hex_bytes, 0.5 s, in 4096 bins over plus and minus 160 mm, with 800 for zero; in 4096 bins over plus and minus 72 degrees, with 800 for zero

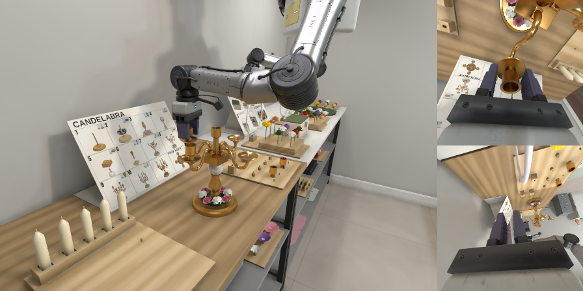R 138 172 1323, -29 82 -49, 85 0 -52, 15. L -91 252 802, 2 100 -2, -41 -1 -91, 46. Base. Camera 473, 1 34 94, 100 -2 0

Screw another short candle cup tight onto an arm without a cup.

800800800800800800D81800800800800800800992800800800
